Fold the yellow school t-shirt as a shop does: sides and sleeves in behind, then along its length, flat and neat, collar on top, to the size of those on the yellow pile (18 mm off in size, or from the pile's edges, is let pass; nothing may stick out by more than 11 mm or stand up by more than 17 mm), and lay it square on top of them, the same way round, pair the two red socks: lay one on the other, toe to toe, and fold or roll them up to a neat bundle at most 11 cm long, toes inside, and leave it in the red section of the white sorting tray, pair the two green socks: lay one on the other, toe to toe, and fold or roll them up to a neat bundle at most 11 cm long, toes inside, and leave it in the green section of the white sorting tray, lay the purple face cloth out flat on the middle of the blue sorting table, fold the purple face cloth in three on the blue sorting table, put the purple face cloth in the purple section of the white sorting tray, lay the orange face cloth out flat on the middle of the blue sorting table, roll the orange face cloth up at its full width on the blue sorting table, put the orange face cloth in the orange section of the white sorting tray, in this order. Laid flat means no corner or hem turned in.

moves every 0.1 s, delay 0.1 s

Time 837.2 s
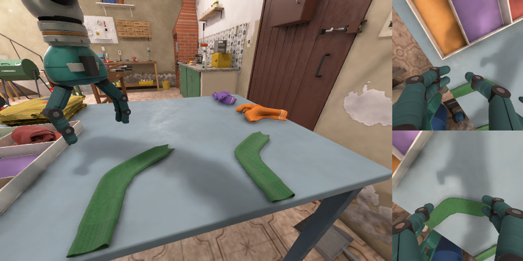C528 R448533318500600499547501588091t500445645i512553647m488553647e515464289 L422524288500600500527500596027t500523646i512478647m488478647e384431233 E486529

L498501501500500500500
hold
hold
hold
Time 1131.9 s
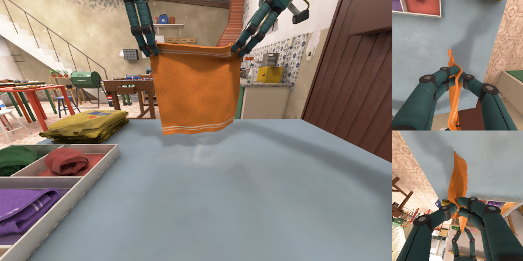C524 R527488353446582521494521402000t500492644i512508645m488508646e594460279 L472488353512597521500478598000t500507646i512495648m488494647e421443282 E500524

R500505522503502499500 L499505523504499500500
R499505524503501499500 L499505525503499500500
R498506525 L499506526502500500500
R499508521502501500500 L499508521502500500500
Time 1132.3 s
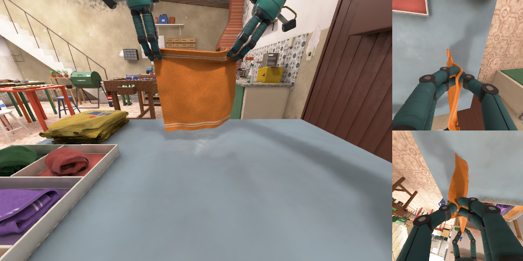C524 R527491363448582525493525403000t500492644i512508645m488508646e585460283 L472490363512596526499474597000t500507646i512495648m488494647e429446285 E500524

R500510514 L499511513
R501513503 L499514502
R501514493 L500516492501500500500
R501514485 L499516485
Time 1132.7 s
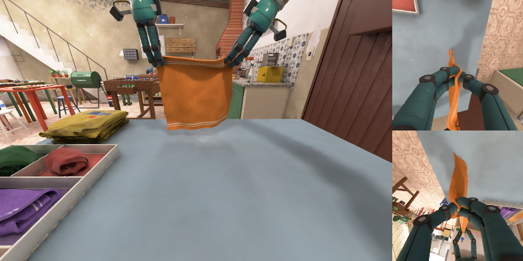C524 R526495367448581526492526404000t500492644i512508645m488508646e585463283 L471496367512596527499473596000t500507646i512495648m488494647e429449286 E500524

R500513480 L500513480
R500514478 L500512479
R500515479 L501512480
R500516482 L501513482e484498495
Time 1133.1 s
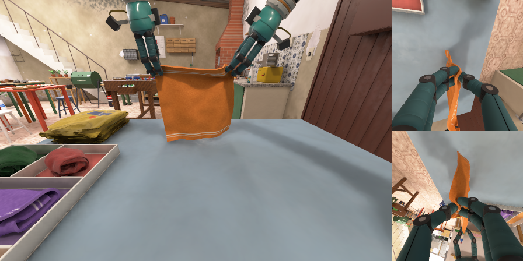C524 R526501359448581527492526404000t500492644i512508645m488508646e595467279 L471502359512595528499472596000t500507646i512495648m488494647e418450283 E500524

R501517483 L501514483
R501516484 L500515483
R501515484 L498516483
R499514484 L498517483
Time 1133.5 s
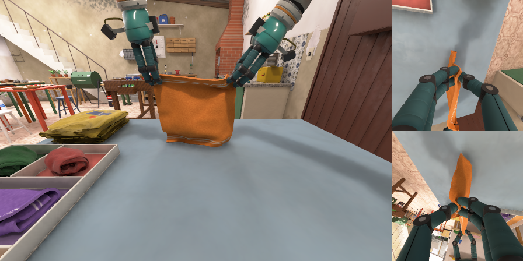C524 R526508352448581527492526404000t500492644i512508645m488508646e601470276 L472508352512595528499472596000t500507646i512495648m488494647e412450281 E500524

R499515484 L498516484
R499515484 L499515484
R499515484e510502493 L500515484
R500515484 L500517484
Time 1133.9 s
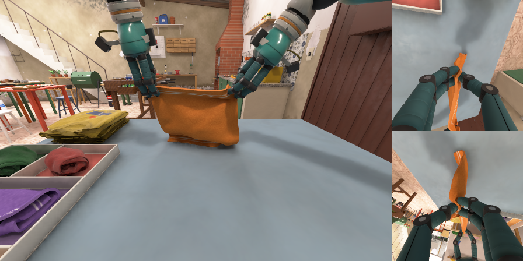C524 R526515345448581526492526404000t500492644i512508645m488508646e606472272 L471515345512595528499472596000t500507646i512495648m488494647e407451280 E500524

R501515485 L500517484
R501517485 L500517483
R500517484 L499516483
R499517482 L499516483
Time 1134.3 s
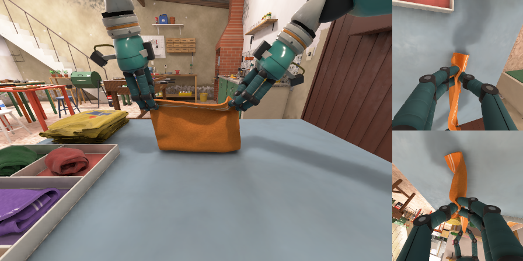C524 R526522338448581527492526404000t500492644i512508645m488508646e610474269 L471522338512595527499472596000t500507646i512495648m488494647e404453278 E500524

R499516481 L500517483
R500517482 L500517483
R501517484 L500517483
R501517484 L499515483
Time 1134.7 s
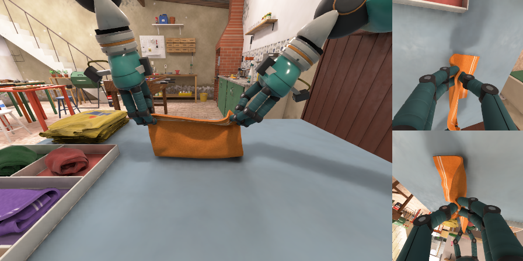C524 R526529330448581526492526404000t500492644i512508645m488508646e613477266 L471529330512595528499472596000t500507646i512495648m488494647e401456277 E500524

R500517485 L499515483
R500517484 L500516483
R500516484 L500517483e498504499
R500516483 L500516484
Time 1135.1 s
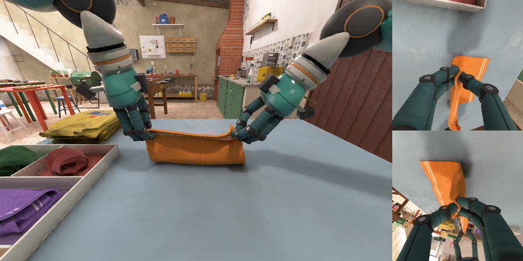C524 R526536323448581526492526404000t500492644i512508645m488508646e616479263 L471536323512595527499472596000t500507646i512495648m488494647e399458277 E500524

R500516483 L500515485
R500516484 L500516485
R500515485 L500515485
R500515484 L501515484
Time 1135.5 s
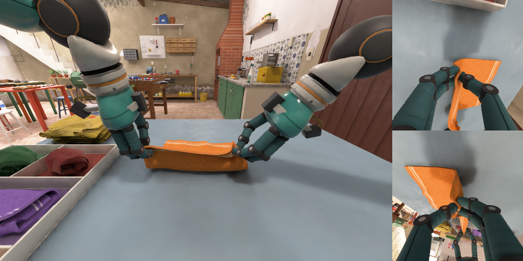C524 R526543316448581526492526404000t500492644i512508645m488508646e618483260 L471543316512595527499472596000t500507646i512495648m488494647e398461276 E500524

R500515483 L501516483
R500515483 L501516483
R501515483 L500516483
R501514485e503504495 L500514485
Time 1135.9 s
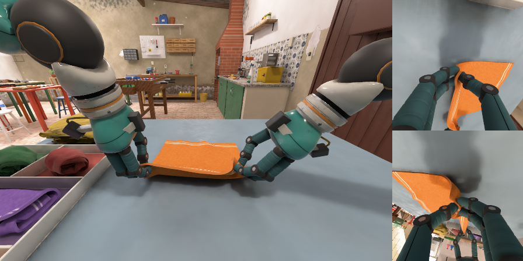C524 R526549310448581526492526404000t500492644i512508645m488508646e619485258 L471549310512595527499472596000t500507646i512495648m488494647e397464276 E500524

R501512486 L500511487
R501508490 L500507490
R501505494 L499505493e500500500
R501502498 L499503496
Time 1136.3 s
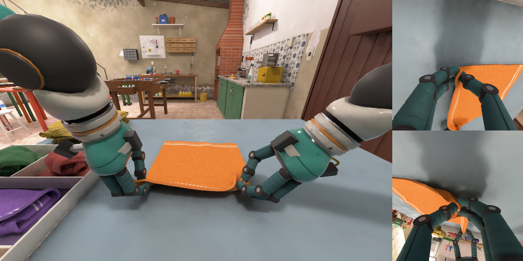C524 R526554304448581526492526404000t500492644i512508645m488508646e621487256 L471554304512595527499472596000t500507646i512495648m488494647e397468276 E500524

R500501499
hold
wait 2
R500500499 L500500499t500487494i500511495
R500499498t500503498i500497499m500497498 L500500498t500490495i500508496m500507497
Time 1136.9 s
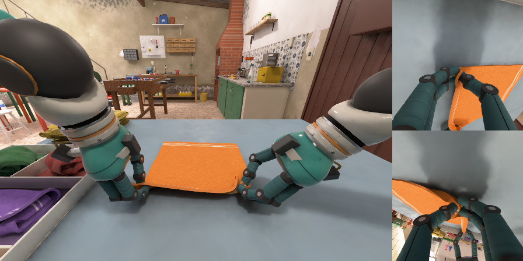C524 R526554304448581526492526404000t500492644i512508645m488508646e621488255 L471554303512595527499473596000t500507646i512495648m488494647e397467276 E500524

R500499497t500496501i500504501m500504500 L499500497t500502498i500496498m500496499
R501498497t500493502i500507502m500507501 L499499497t500501499i500498499m500498500
R503498497t500485501i500515501m500515501 L499499496t500511499i500489499m500489500
R504499497t500493501i500507501m500507501 L499498496t500506500i500493500m500494500
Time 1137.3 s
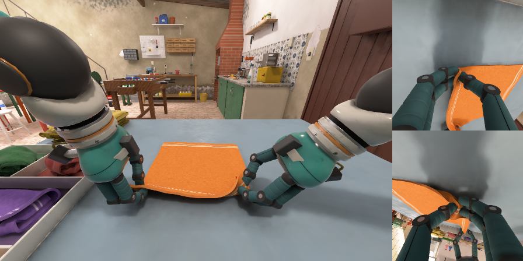C524 R526554302448581526492526404008t500487645i512512646m488512646e622487255 L470554302512595527499473596000t500509645i512492646m488492647e396467275 E500524

R505499497t500490500i500510500m500511500 L497498497t500512500i500487500m500487500
R507499498t500494500 L495498499t500512500i500487500m500487500
R510498499 L492498499t500510500i500490500m500490500
R512497500500500499500i500503500 L490498499t500505500
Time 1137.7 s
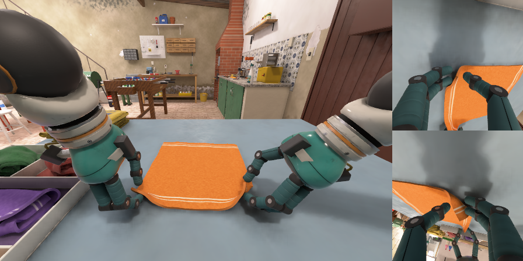C524 R529553301448581526492526404031t500475645i512523647m488524646e624485252 L469553301512595527499472596028t500523645i512478646m488478647e394467274 E500524

R514496500499500498500 L489497500499500501500
R514495500498500496500 L489496500498500501500
R514492500497500494500 L490493502497500501500
R512489500496500492500 L492490502496500502500
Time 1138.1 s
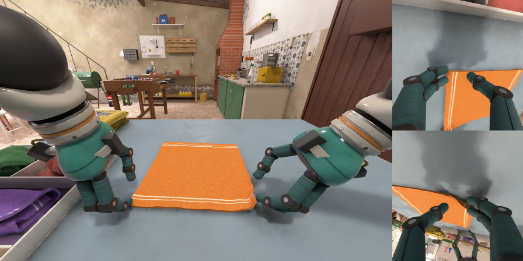C524 R534552301451583525493525403034t500474645i512525647m488525646e625482251 L465552301511596526499474596034t500526645i512475646m488475647e392465272 E500524

R508487501496500489500 L496486502496500502500
R503486502495500487500 L500484502495500503500
R496485503494500486500 L503484503494500503500e510486506
R492485503493500486500e475488530 L507485503493500503500e514487508
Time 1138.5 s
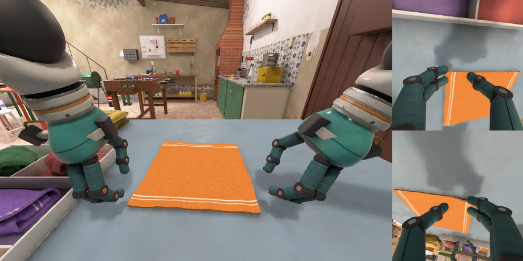C524 R538546302466592519496519402034t500474645i512525647m488525646e621476258 L463546302507598519500481598034t500526645i512475646m488475647e393459272 E500524

R487487502493500485500 L511486503493499503500
R483488502493500485500 L514486503493500503500
R482491500493500486500 L515489502494500503500
R483492500495500487500 L515491501495500503500
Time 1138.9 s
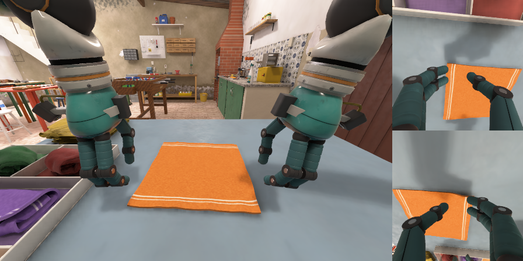C524 R534541302484598510499510401034t500474645i512525647m488525646e611473268 L467541303504599510500490599034t500526645i512475646m488475647e398456276 E500524

R487494500496500489500 L511495500496500502500
R491495500497500492500 L507497500497500502500
R495497500 L504499500
L502500500499500500500
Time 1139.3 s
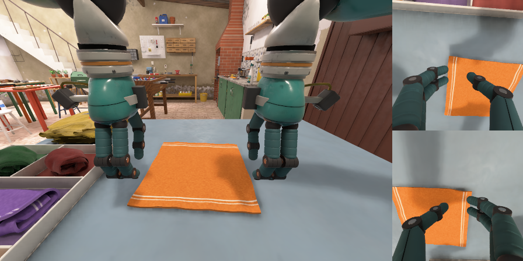C524 R528538302501600503500503400034t500474645i512525647m488525646e598471277 L472538303500600504501496600034t500526645i512475646m488475647e405455279 E500524

L500500500
hold
L500500500
R497503498499501500500 L503503499
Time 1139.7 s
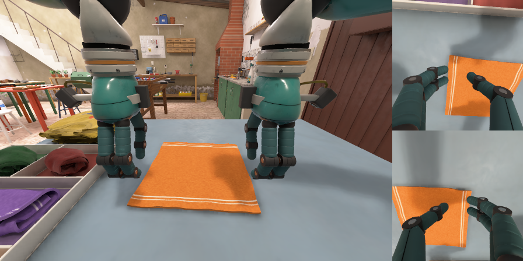C524 R528538302501600503500503400034t500474645i512525647m488525646e598471277 L472538303500600503501497600034t500526645i512475646m488475647e404456279 E500524

R493506496499502500500 L505506498499501500500
R490509494499502500500 L507510498499502500500
R488511493498502501500 L509512498499502500500
R487513493498503501500 L510514497498502500500
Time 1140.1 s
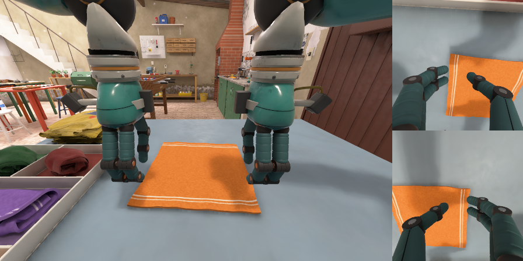C524 R525541300501600502498502400034t500474645i512525647m488525646e595473279 L474541302500600502502498600034t500526645i512475646m488475647e407458281 E500524

R488514494498503500500 L509514496498503500500
R490516494498503500500 L508515495498503500500
R492517494498503500500 L507516496498503500500
R494516496499502500500 L506516497
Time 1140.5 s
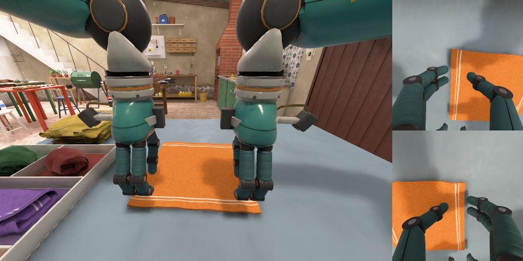C524 R520547297500600498493498400034t500474645i512525647m488525646e591478280 L478547300500600499506501600034t500526645i512475646m488475647e411463283 E500524

R494516497499502500500 L505517497499501500500
R495515497 L503515498
R496513497 L502514498
R497510498 L501511498
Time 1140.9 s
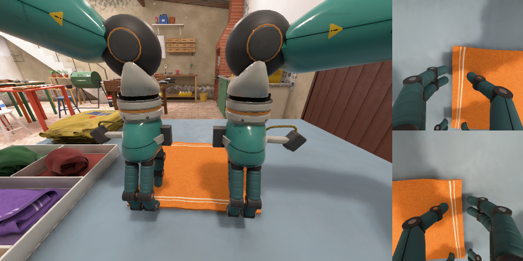C524 R517554296500600497491497400034t500474645i512525647m488525646e589482281 L480554299500600497508503600034t500526645i512475646m488475647e413467284 E500524

R498507499 L501508499
hold
R500501500 L500501500
hold
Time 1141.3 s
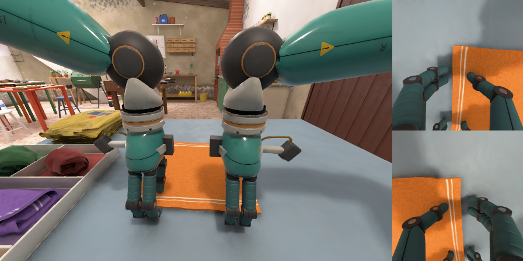C524 R517556295500600497491497400034t500474645i512525647m488525646e588483281 L480557299500600498508502600034t500526645i512475646m488475647e414468284 E500524

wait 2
L500501500
R500501500 L500502500
R500502500
R500503500
R500503500 Lt500501501
Rt500499501 L500502500
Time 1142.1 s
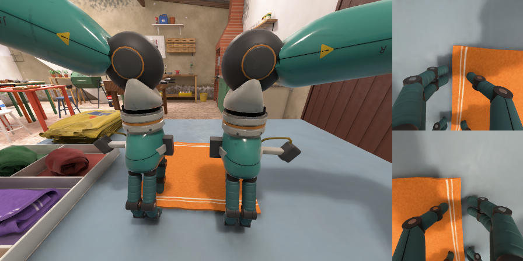C524 R517557296500600498491498400034t500474645i512525647m488525646e588484281 L480557299500600498508502600033t500525645i512475646m488475647e414468284 E500524

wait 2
Lt500502500
R500502500
hold
Lt500502501
hold
R500502500500499501500 L500502500500501500500
R500502500501499501500t500501500i500498500m500498500 Lt500499501i500502500m500502500
Rt500503500 L500502501t500498500
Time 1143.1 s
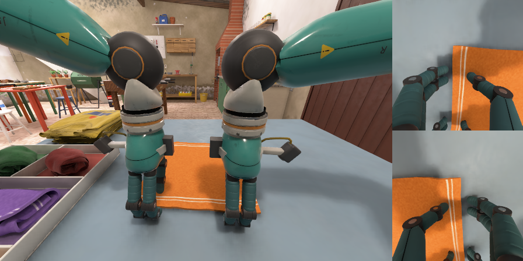C524 R517557296500600498492498400034t500474645i512525647m488525646e589484281 L480557299500600498508502600034t500526645i512475646m488475647e414468284 E500524

R500501501t500503500i500497500m500498500 L500501502t500497500i500503500m500503500
R500501502t500502500i500499500 L500501502i500501500
R500501502t500505499i500496499m500497500 L500501502t500495499i500504499m500504499
R500501502t500503500i500496500m500496500 L500502502t500501500i500500501m500501500
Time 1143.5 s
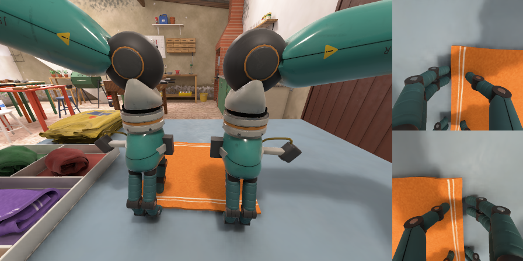C524 R517557296499600499492499400028t500477645i512523647m488523646e589484280 L480557300500600498509502600028t500523645i512477646m488478647e414468284 E500524

R500501502t500504500i500495500 L500502502t500497500i500502500m500503500
R500501502t500503501m500496501 L500501502t500495499i500504499m500504499
R500501502t500504500i500496500m500496500 L500501502t500493498i500507498m500506498
R500502502i500496500m500495500 L500502502t500493498i500506498m500506498
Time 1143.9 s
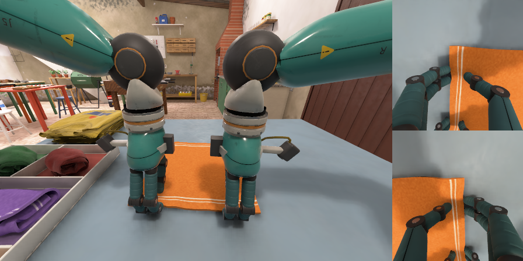C524 R517557297499600499492499400020t500481645i512518646m488519647e588484281 L480557301500600498508502600020t500518644i512480646m488481646e414469284 E500524

R500502502i500498500m500498500 L501502502i500505499
R500502502t500505499i500496499m500496499 L501501502m500504500
R500502502t500508498i500494498m500494498 L500501502t500497500i500503500
R500502502 L500502502m500503500
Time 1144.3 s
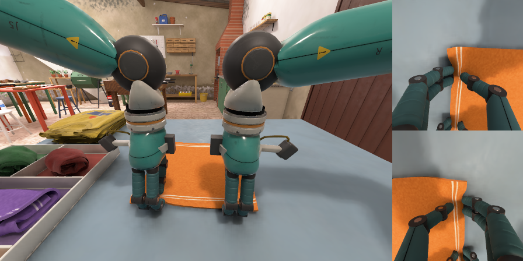C524 R517557298499600499492499400013t500485645i512515646m488516646e588484281 L480557301500600498509502600010t500513643i512486645m488486645e414469284 E500524

R500502502t500506498i500495498m500495498 L500502502t500498500i500502500m500503499
Ri500496499m500496499 L500502502t500498500i500503500m500504499
R501502502t500503499 L500502502t500498500
L499502502m500504499
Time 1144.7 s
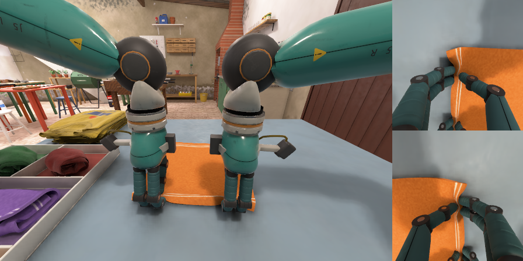C524 R517557299499600499492499400001t500492643i512509644m488511645e588484281 L481558302500600498509502600005t500510642i512488645m488487645e415469284 E500524

Lt500498500i500502500m500504499
Rt500502500 Lm500504499
Lt500498500i500502499m500504499
Ri500497500 Li500503499m500504499
R501503500m500496499
Rt500503499 Lt500498500m500504499
Ri500497499
Rm500496499 Lm500505499
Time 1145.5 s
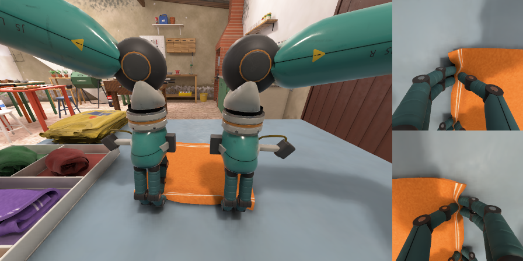C524 R517557299499600499492499400000t500492643i512509645m488510645e588484281 L481558303500600498509502600002t500508643i512490645m488489645e415469284 E500524

L499503500
R501502501 L499502500
R500497502499500499500 L499499502498500501500t500497499i500503499
R500492503497500500500i500497499 L499495504496500501500
R501490505496500500500m500496499 L500491506496500500500
R501490506496500500500 L500489507496500500500m500504499
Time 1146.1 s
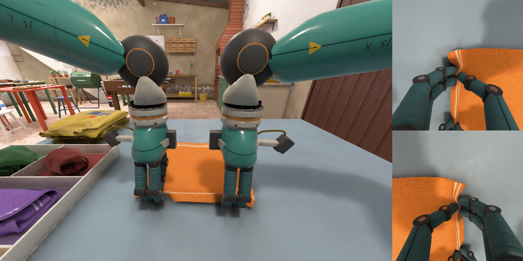C524 R517555300499600495492495400000t500493643i512509645m488510645e588482281 L481555304500600494509506599000t500508643i512490645m488491645e415469285 E500524

R500491507496500500500 L500490508496500501500
R500492509495500500500i500496499 L500492508496500501500i500503499
R501494511495500500500 L501493510496500500500
R502496512496500500500 L502494511496500500500t500497499i500504499
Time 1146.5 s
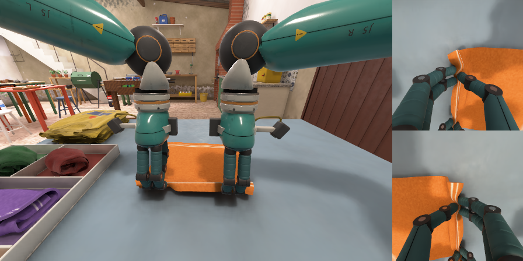C524 R517551304499599488492488401000t500492643i512508645m488509645e586481282 L481552307499599488508512599000t500508643i512490645m488492645e417468285 E500524

R502497512496500500500t500504499m500496499 L502497511496500500500
R501498512496500501500 L501499511496500501500
R501501511496500501500 L500501510496500501500m500503499
R501504510496500500500 L500503510496500500500
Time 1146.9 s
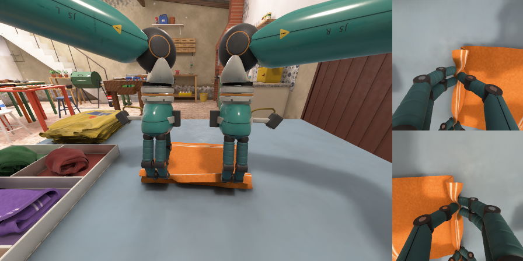C524 R518550308498599483492483402000t500493643i512509646m488509646e584481283 L481551311498598483508517598000t500508643i512490645m488492645e420469286 E500524

R501507509496500500500i500495498m500495498 L500506508496500500500t500496499
R500509508496500500500 L500508507496500500500
R501510505496500500500 L500509505496500501500
R501510503496500500500t500504498 L500510503496500501500i500505499
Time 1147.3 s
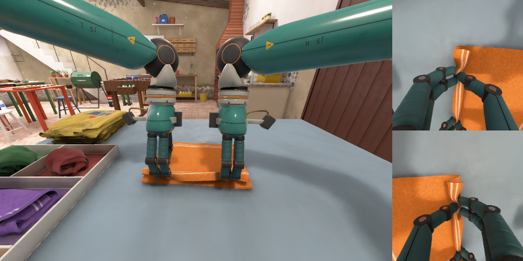C524 R518553312498597476492476403000t500493643i512508646m488509646e579484283 L481553315498597476508524597000t500507643i512490645m488493645e425473287 E500524

R501507501 L500507501
Lm500503499
Lt500496499
L499501500
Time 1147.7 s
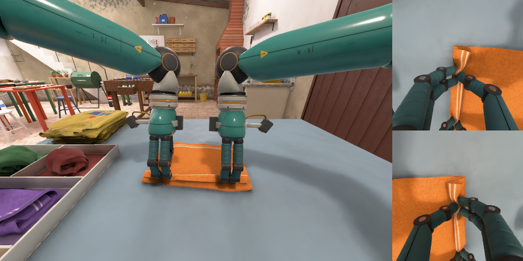C524 R518555312498597474492474404000t500493643i512508646m488509646e578485284 L482555315498596474508526596000t500507644i512490646m488494644e427474287 E500524

L499501501
R501500503501500500500t500502500i500497499m500497499 L500500503502500500500t500499499i500504498m500500501
R502500505503500500500t500496501i500503500m500503500 L501499505503500500500t500505501i500499500m500495502
R502500506506500499500t500490502i500508501m500508501 L501499506506500499500t500511502i500493501m500489502
R501500505508500499500t500492502i500506501m500506501 L501500506508500499500t500508502i500495501m500492501
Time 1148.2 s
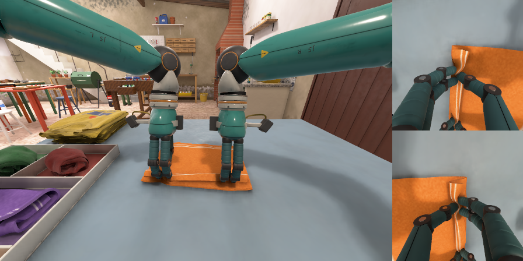C524 R519555314498597477492477403002t500491644i512510646m488510646e579484284 L482555316498597477508523597001t500509644i512490646m488492646e426474287 E500524

R501499506508500499500t500487501i500511501m500513501 L500500505509500499500t500512501i500489500m500485500
R501498506508500500500t500495500i500504500m500507500 L500500505508500499500t500504500i500497500m500491500
R500499505507500500500t500489500i500511500m500515499 L499500506507500500500t500510500i500490500m500484500
R501499505507500500500t500497500i500504500m500504500 L500500506507500500500t500504500i500496500m500491500
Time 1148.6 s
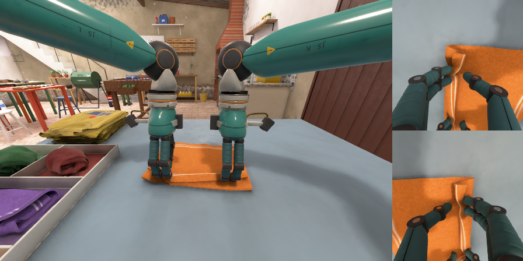C524 R519555316499599489492489401024t500479645i512519647m488521647e582482283 L482555319499599489508511599023t500520645i512481647m488479646e423471287 E500524

R501500504505500500500t500492500i500509500m500507500 L501499504505500499500t500509500i500490500m500486500
R500500503503500500500m500503500 L501499503503500499500i500492500m500494500
Rt500495500 L500499502502500500500m500499500
Rm500501500 Li500498500m500504500
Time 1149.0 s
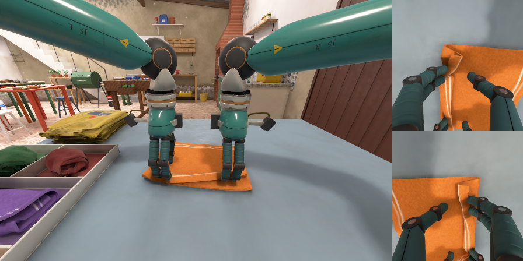C524 R519554318499600495492495400038t500472645i512527647m488528647e583482283 L482554321500600496509504600041t500528645i512472647m488467646e422471286 E500524

Li500501500
hold
hold
R500500500
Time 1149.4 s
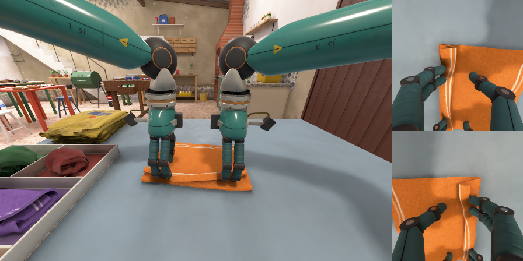C524 R519554318500600496492496400042t500470645i512529647m488529646e582482283 L482554321499600496509504600042t500530645i512471647m488470646e422470286 E500524

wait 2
R499498498 L501499498
R498497496501500500500 L502497496499500500500
R498496495 L501496495
R499497495 L500497495
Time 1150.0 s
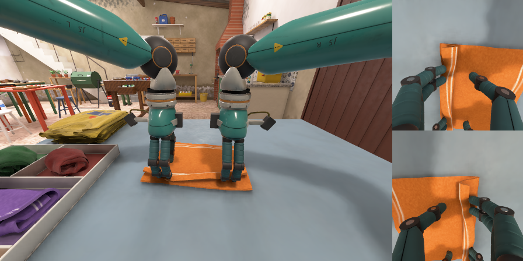C524 R519553317499600496492496400042t500470645i512529647m488529646e583481283 L482553320499600496508504600042t500530645i512471647m488471646e422470286 E500524

R500498495 L499499495
R500499495 L499501496
L500501497
hold
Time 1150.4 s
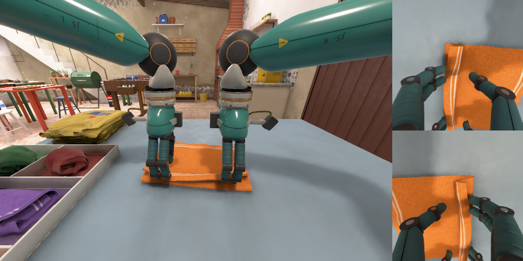C524 R518553315500600497492497400042t500470645i512529647m488529646e584481283 L482553318499600496509504600042t500530645i512471647m488471646e421469286 E500524

hold
hold
hold
hold
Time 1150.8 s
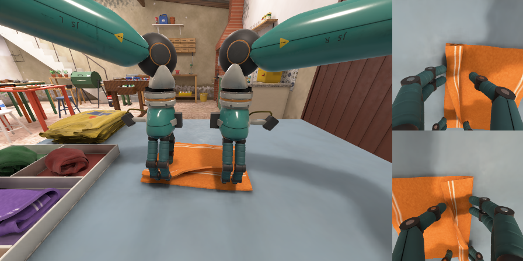C524 R518553315500600497492497400042t500470645i512529647m488529646e584481283 L482553318499600496509504600042t500530645i512471647m488471646e421469286 E500524

hold
hold
hold
hold
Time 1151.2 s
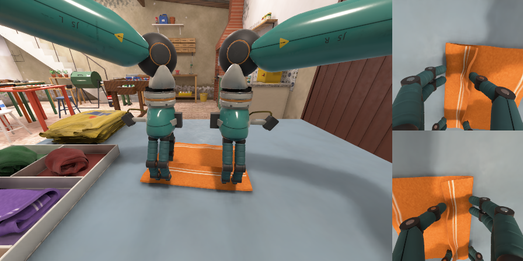C524 R518553315500600497492496400042t500470645i512529647m488529646e584481283 L482553318499600496509504600042t500530645i512471647m488471646e421469286 E500524

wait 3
R501500505499500500500 L500499507
R502500509497500500500t500504500i500497500m500496500 L500498513499500499500t500497500i500503500m500504500
R502501512496500500500t500503500m500498500 L501499515497500500500i500503499m500502500
R502501512495500500500i500497500m500497500 L500501514495500501500t500497500i500504500m500502500
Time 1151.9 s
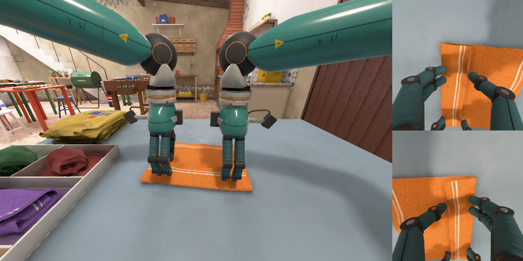C524 R519553318500600493492493401037t500472645i512527647m488527646e582481283 L482553322500600494508506599038t500528645i512473647m488473646e423470287 E500524

R502502509494500500500t500505500i500495500m500495500 L500502512494500501500t500495500i500505500m500504500
R501503507494501500500i500495500 L500503509494500500500t500495500
R500504504t500505500i500495500m500495500 L501504504t500495500i500505500m500504500
R500505502500500500500t500504500i500496500m500495500 L501506501t500495500i500505500m500504500
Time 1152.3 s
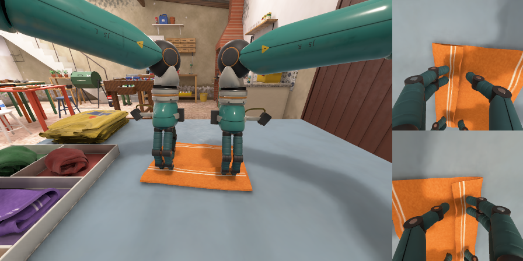C524 R520554321499599485491485402028t500477645i512522647m488522646e578483284 L482554326499599486509514599028t500523645i512478647m488476646e429473287 E500524

R500505500502499500500m500498500 L500506500502500500500m500504500
R500504499502500500500t500506498i500495499m500496499 L500505500i500503500m500504500
R500503500t500501500i500499500m500499500 L500503500t500498500m500501500
Lt500494498i500505498m500503499
